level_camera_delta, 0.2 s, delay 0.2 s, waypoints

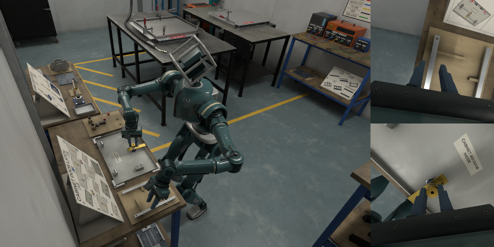R -251 999 1054, 0 100 0, -99 0 -12, 24. L -102 988 659, -35 91 -22, -54 0 84, 31. Base. Camera 1055, 3 62 79, 100 -5 0

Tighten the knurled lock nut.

R499500500500602500476 L500500500 B499500500
